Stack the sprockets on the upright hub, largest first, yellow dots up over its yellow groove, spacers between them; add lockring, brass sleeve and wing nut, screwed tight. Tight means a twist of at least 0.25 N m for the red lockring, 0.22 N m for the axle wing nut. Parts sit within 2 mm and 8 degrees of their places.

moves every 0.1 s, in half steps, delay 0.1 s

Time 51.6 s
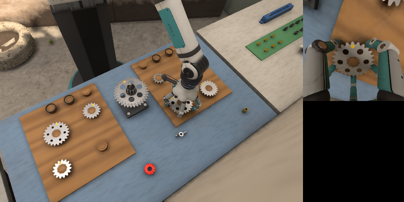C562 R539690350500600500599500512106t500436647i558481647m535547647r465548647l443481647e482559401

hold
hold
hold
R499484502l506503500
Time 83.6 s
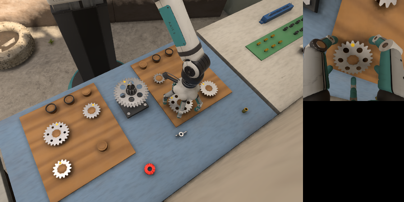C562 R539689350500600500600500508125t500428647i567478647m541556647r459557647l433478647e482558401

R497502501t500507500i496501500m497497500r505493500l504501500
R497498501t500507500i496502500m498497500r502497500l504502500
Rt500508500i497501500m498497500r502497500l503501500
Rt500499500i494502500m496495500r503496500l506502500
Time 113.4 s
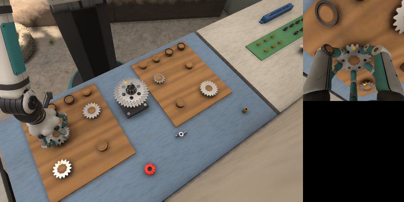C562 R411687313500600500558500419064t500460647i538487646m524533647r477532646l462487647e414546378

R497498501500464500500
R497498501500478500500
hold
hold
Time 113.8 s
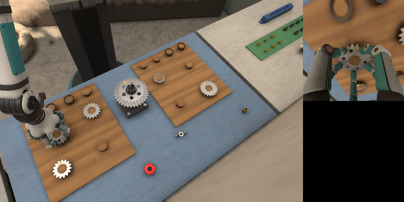C562 R411687313500600500574500432064t500460647i538487646m523533647r477532646l462488647e414546378

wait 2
R499496502
R497490501
R499484502
R501482503
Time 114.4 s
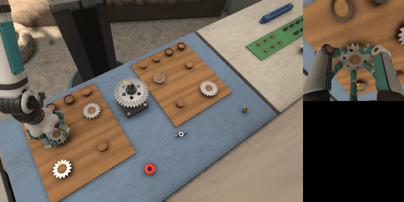C562 R410686313500600500574500432064t500460647i538487646m523533647r477532646l462488647e414545378

R501482503
R501482503
R499488502
R499494502
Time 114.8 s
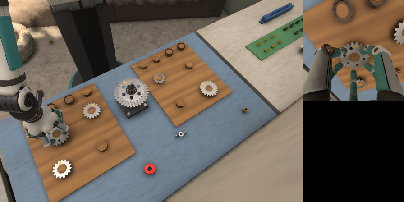C562 R411683313500600500574500432064t500460647i538487646m523533647r477532646l462488647e414543379

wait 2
Rt500496500i504499500m502502500r498503500l497499500
Rt500493500i507498500m504505500r496506500l493498500
Rt500490500i510497500m506508500r494508500l490497500
Rt500489500i511497500m507509500r493509500l489496499
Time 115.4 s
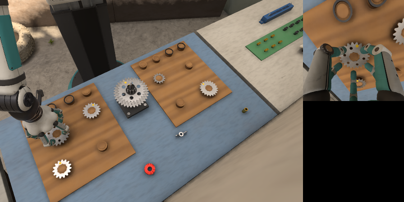C562 R411683313500600500574500432070t500456647i541487646m525535647r475535646l459487647e414542379

Rt500489500i511497500m507510500r493509500l489496499
Rt500489500i511496500m507510500r493509500l489496500
Rt500489500i511496500m507510500r493510500l489497500
Rt500489500i511496500m507509500r493510500l489497500
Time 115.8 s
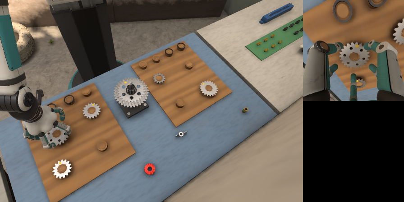C562 R411683313500600500574500432097t500443647i553483647m533546647r467545647l446482646e414542379

Rt500489500i511496500m507509500r493510500l489497500
Rt500491500i510497500m506508500r494508500l490497500
Rt500494500
hold
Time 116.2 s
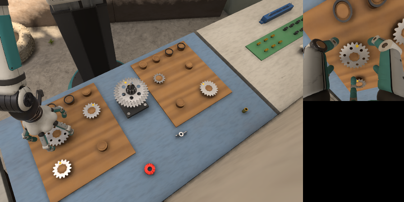C562 R411683313500600500574500432125t500429647i567478647m541557647r459557647l433479647e414542379

hold
hold
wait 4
R502508501500510500500
R504518499500522500500
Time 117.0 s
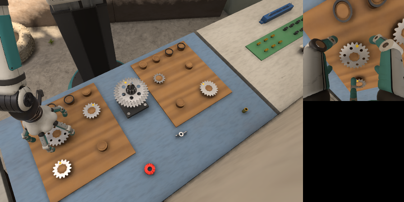C562 R411683313500600500574500432130t500427647i570477647m543559647r457559647l430478647e414542379

R505522498500530500500
R503520497498528499500
R503522499498516499500
R501520503500506500500
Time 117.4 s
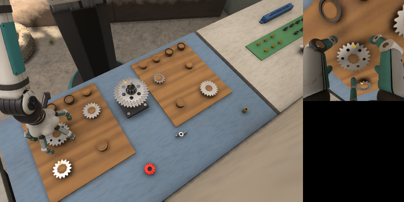C562 R412687312500600500560500420130t500427647i570477647m543559647r457559647l430478647e415546377

R499512502
R499504502
hold
hold
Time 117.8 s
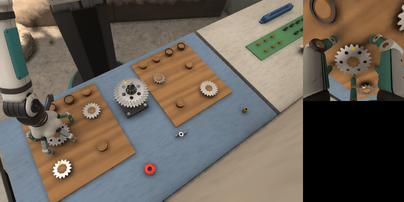C562 R412690312500600500558500418130t500427647i570477647m543559647r457559647l430478647e415548376

hold
Rt500504500i499500500m500499500r501499500l501500500
Rt500508500i495501500m498496500r503496500l505501500
Rt500510500i492503500m495494500r505494500l508502500
Rt500510500i490503500m494492500r506492500l510503500
Ri489504500m493491500r507491500l511504500
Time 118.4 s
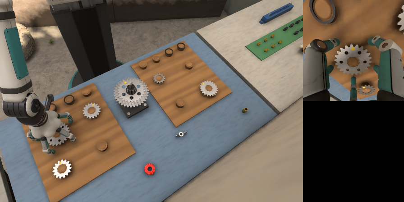C562 R412690312500600500558500418117t500435647i564479647m540555647r460555647l436479647e415548376

Rt500504500i489504500m493491500r507491500l511504500
Rt500503500i495502500m497496500r503496500l505502500
Rt500505500i496501500m497496500r503496500l504501500
Rt500501500i499500500m500499500r500499500l501500500
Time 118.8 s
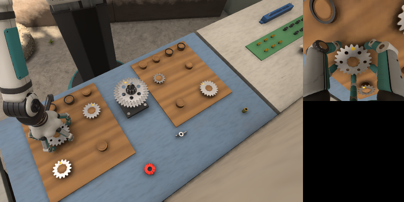C562 R412690312500600500558500418099t500441647i554483647m533546647r467546647l446483647e415548376

Ri492503499m495493499r505493499l508503499
hold
Rt500501499i492503499m496494499r505493499l508503499
Rt500501500
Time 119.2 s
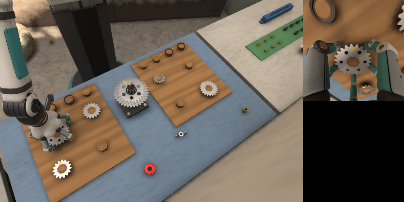C562 R412690312500600500558500418094t500442647i552483646m531543646r469544646l448483646e415548376

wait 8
Rm496496500
hold
hold
R499484502
R503468503
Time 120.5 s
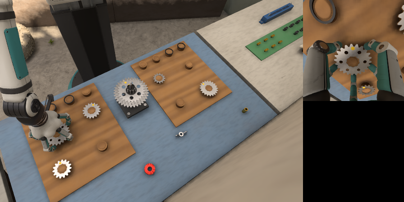C562 R412690312500600500558500418093t500442647i552483646m531542647r469543646l448483646e415548376

R519450511i492502499m497496499
R540438525500498500500
R564434535500494500500
R580436543500490500500
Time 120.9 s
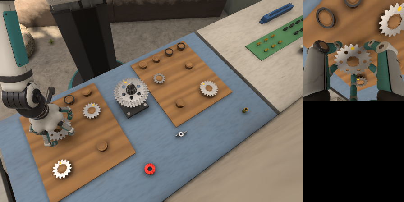C562 R418679315500600500558500419093t500442647i552483646m531542646r469543646l448483646e417540380

R587440548500484500500m497497500r503495500
R587440548500480500500
R587440548503476499500
R587440548503474499500
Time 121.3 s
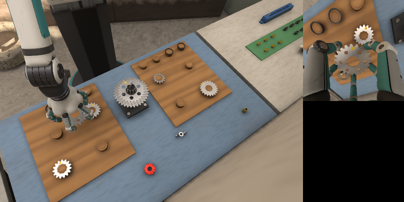C562 R436667325500600499568500427093t500442647i552483646m531542647r469543647l448483646e426528390

R587440548501472498500
R586442550500470500500i492503499
R586444550502470501500
R589448548503472499500
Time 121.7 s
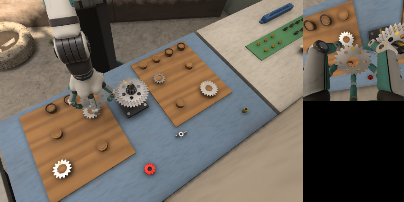C562 R455655336499600499582500443093t500442647i552483646m531542647r469543647l448483646e434518401

R591458547501474498500
R593470550501478498500
R589492548501482498500
R579516541501488498500
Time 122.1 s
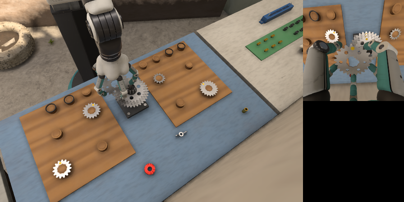C562 R475647346500600500591500458093t500442647i552483646m531542647r469543647l448483646e441513410

R552544527501492498500
R525560513
R505554504
R497538501
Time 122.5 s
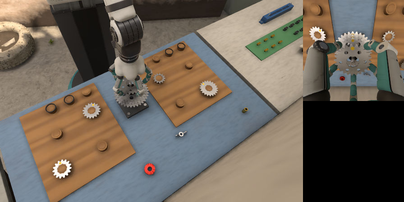C562 R485657351500600500593500463092t500442647i552483646m531542647r469543647l448483646e449517409

R497518503500500500500
R497504503
hold
hold
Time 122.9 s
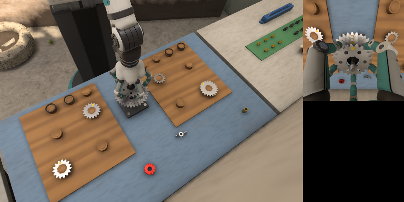C562 R485661351500600500593500463092t500442647i552483646m531542647r469543647l448483646e450520406

hold
Rm498496499
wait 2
R497502501502500501500
R497506501504500499500t500503499i493503499m496496499r503496499l507502499
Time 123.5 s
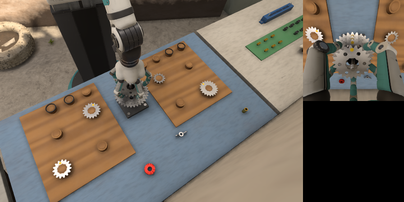C562 R485661351500600500593500463088t500442647i548484646m530540646r471540647l452485646e450520406

R498506499504500499500t500504500i504499501m502504501r497504500l496498501
R498504499502500501500i506498501m503505501l494498501
R497502503i506498501m504506501l493498501
R496498505i502499500m502503500r499502500l498499500
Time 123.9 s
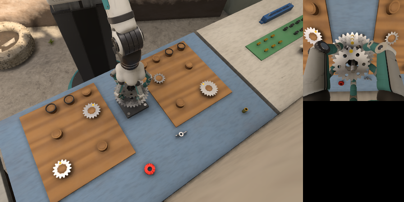C562 R485662351499600503593502463090t500446647i550484647m531543647r469542646l450484647e451521405

Rm500501500
R496498499i499500500m499499500l501500500
R499498497
R501498498
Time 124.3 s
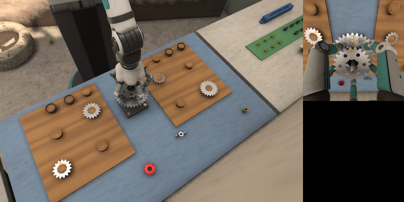C562 R485662351499600503593502463091t500446647i551483647m532544647r469543646l449483647e451521405

R501498503
R500498506
R496498505
R493498502
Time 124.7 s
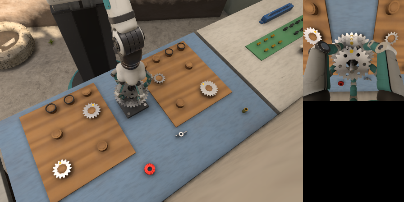C562 R486662351499600503593502463091t500446647i551483647m531544647r469543646l449483647e451521405

hold
R496498499
R498498499
hold
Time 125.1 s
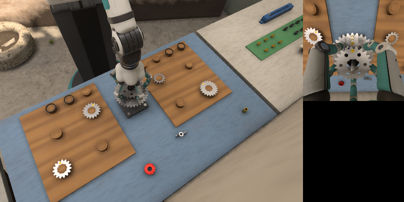C562 R485662351499600503593502463091t500446647i551483647m531543647r469543646l449483647e451521405

R499498502
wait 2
Rt500501500
Rt500499500i502500500m501501500r499502500l499500500
Rt500495500i505499500m503504500r497504500l495499500
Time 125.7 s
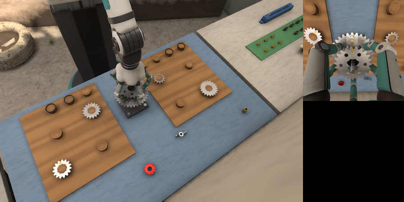C562 R485662351499600503593502463091t500446647i551483647m531543647r469543646l449483647e451521405

Rt500491500i508497500m505507500r495507500l492498500
Ri507498500l493498500
hold
Ri502499500
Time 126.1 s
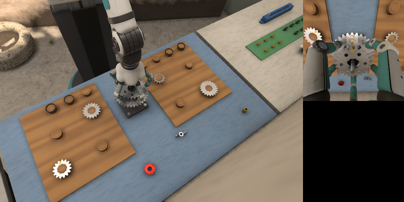C562 R485662351499600503593502463105t500439647i557481647m535549647r465549647l443482647e451521405

Rr499501500
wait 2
R497488501498500499500
R497478501
R497472501498500499500
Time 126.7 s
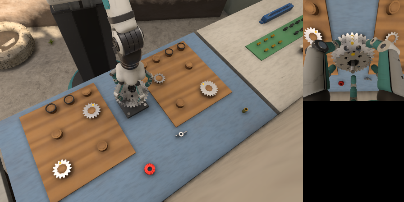C562 R485662351499600502593501463108t500437647i559481647m536550647r463550646l441481647e451521405

R497474501498500499500
R497474501498500499500
R497476501498500499500
R501482496498496499500
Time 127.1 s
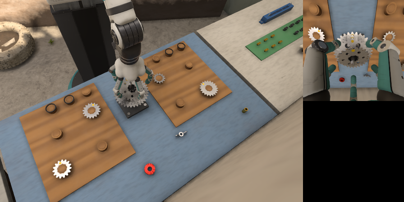C562 R485656351500600501593501463108t500437647i559481647m536550647r463551646l441481647e449518408

R505492491498492499500
R503500492500494500500
R499500497
R497498501
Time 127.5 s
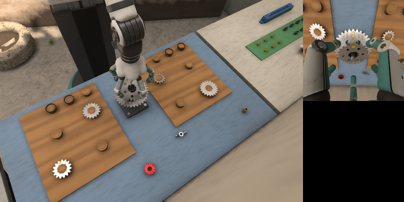C562 R486655349500600500594500467108t500437647i559481647m536550647r463551646l441481647e449517408

hold
Rt500502500i499501500m500499500r501498500l501500500
R497498501500498500500t500505500i496502500m497496500r503496500l505501500
Rt500508500i492503500m495493500r505493500l508502500
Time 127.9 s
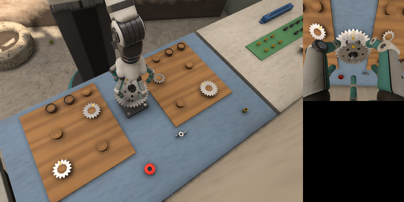C562 R486655349500600500594500467108t500438647i559481647m536550647r463550646l441481647e449517408

Rt500510500i490503500m494491500r506491500l510503500
Rt500511500i489503500m494491500r507491500l511504500
Rt500511500i489503500m493491500r507490500l511504500
Rt500511500i489504500m493491500r507491500l511504500
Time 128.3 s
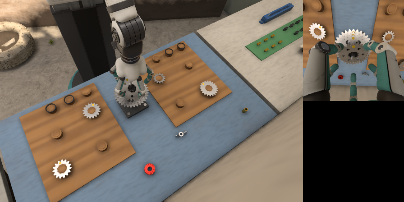C562 R486655349500600500595500467087t500449647i549484647m530542647r470542647l451484647e449517408

R497498501500498500500t500505499i493502499m496494499r504495499l507502499
Rt500516495i479507493m487482493r512483493l521507493
Rt500502500i498501500m499498500r501499500l502500500
R497498501498502499500t500506499i492503498m495493498r505493499l508502498
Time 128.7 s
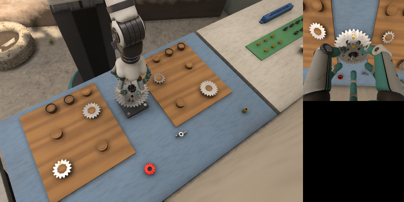C562 R486655349500600500595500468061t500461646i536488645m522531645r478531645l464489645e449517408

R497502503t500495502i508498503m505507503r496506503l492497503
R497506503500502500500
R495508502i506498502m504505502
R496508501
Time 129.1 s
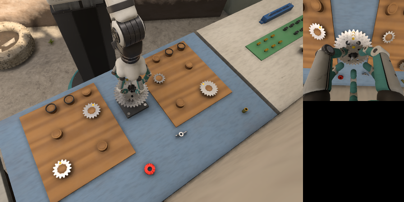C562 R486655350500600500594500467059t500462646i535489646m522530646r478530646l465488646e449518408

R497508503l499500500
R497506503
R497506503
R496508501
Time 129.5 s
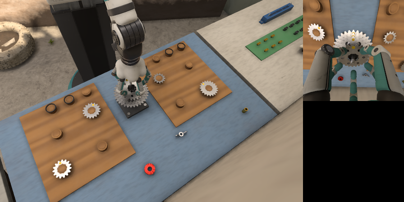C562 R486657350500600500594500467063t500461646i538488647m523532647r477532646l462488647e450518407

R495508502
R497508503
hold
R497502501
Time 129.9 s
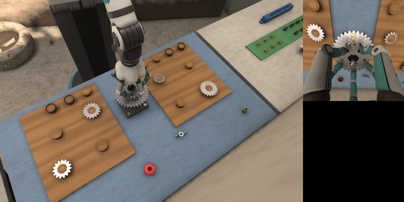C562 R485659350500600500594500467063t500461646i538488647m523532647r477532646l462488646e450519407

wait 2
Rm500501500
hold
Ri501499500
hold
R497502501500502500500
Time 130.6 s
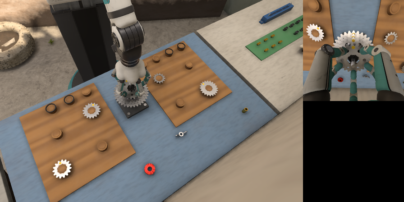C562 R485659350500600500594500467063t500461646i538488646m523532646r477532646l462488646e450519406

R497502503500512500500
R497502503498524499500
R497502503498530499500
R497502503500530500500t500499500i502500501m500502500
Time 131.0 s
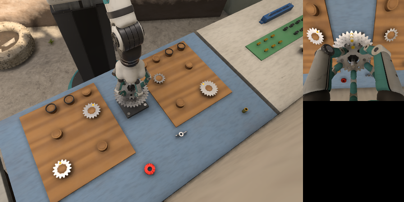C562 R485659350500600500590500456063t500461646i537487646m523532646r477532646l462488646e450519406

R497502503500530500500
R496502505500532500500i502501501
R496502505500532500500t500499501l500500501
R497502503500526500500t500500501
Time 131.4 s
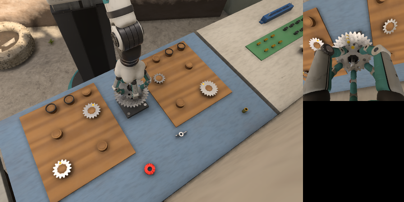C562 R485659350500600500578500437064t500460646i537487646m523533646r477532646l462488646e450519407

R497502503498504499500m500499500
R496502505499482497500
R496502505501472498500i502500501
R496502505500468500500
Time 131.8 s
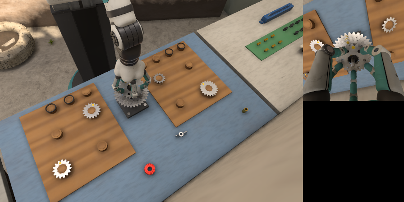C562 R485659351500600500579500438063t500460647i538488647m523533646r477532646l462488647e450519407

R497502503500466500500t500500499
R496502505500468500500
R494502504500468500500l499500500
R496502505500470500500i501498501
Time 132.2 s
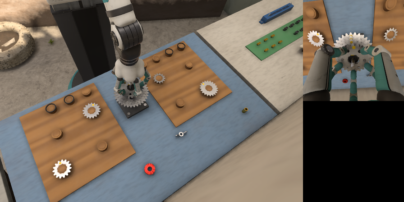C562 R485659351500600500591500458063t500460646i538489647m523532646r477532646l463487647e450519407

R497502503500480500500l499500500
Ri499499500
Ri499500499
hold
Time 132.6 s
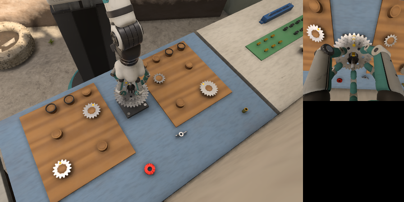C562 R485660351500600500595501469063t500460646i538488647m523532646r477532646l462487647e450519407

hold
R497494501
R497492501
R497488501
R496488499
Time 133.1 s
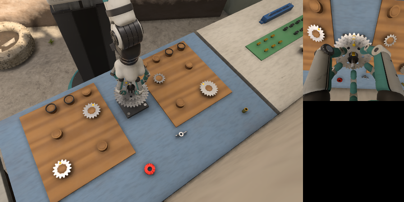C562 R485659351500600500595500469063t500460646i538488647m523532646r477532646l462487647e450518407

hold
hold
hold
Rt500496501i504499500m503503501r497504501l496499500
Rt500494501i505498500m504505501r496505501l494498500
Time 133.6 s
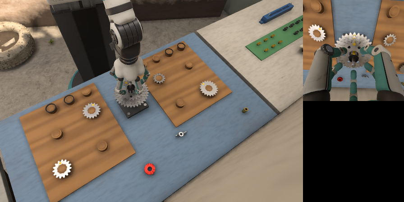C562 R484658351500600500595500469063t500460646i538488647m523532646r477532646l462487647e449518408

Rm503504500
Rt500497500i503499500r498502500
hold
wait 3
R497486501
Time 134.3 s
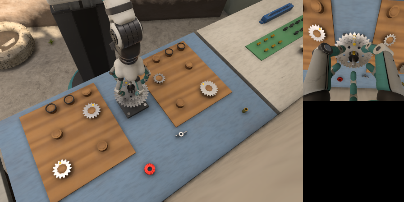C562 R484658351500600500595500469075t500454647i544486647m527537647r473537647l456486647e449518408

R495472502
R482456502
R468448501
R442458501
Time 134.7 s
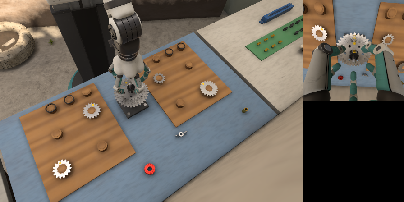C562 R483653351500600500595500469075t500454647i544486647m527537647r473537647l456486647e447515410

R419480501
R406506501
R402524501500502500500
R401540503
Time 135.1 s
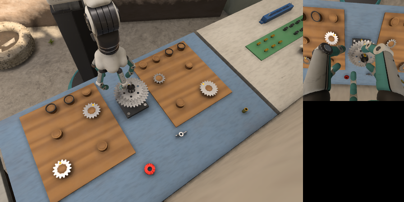C562 R468648351500600500595500469075t500454647i544486647m527537647r473537647l456486647e439510414

R405546505500502500500
R408550503500504500500
R408550501
R408552503499504502500
